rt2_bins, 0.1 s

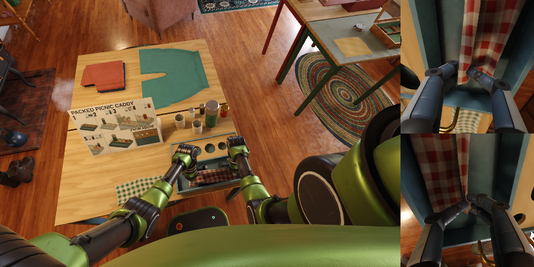R 351 -253 813, 13 0 -99, 99 -4 13, 0, tips 0 -6 143, 12 7 145, -12 6 146. L 363 -30 814, 13 -1 -99, -99 4 -13, 0, tips 0 6 143, 12 -7 145, -12 -7 145. Base. Camera 95 -16 1814, 45 -11 -89, -23 -97 0

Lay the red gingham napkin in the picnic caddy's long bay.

0 133 128 129 127 120 128 234 128 121 130 128 134 129 128 135 129 133 128 129 127 120 128 232 128 135 130 128 122 130 128 122 130 128 128 128
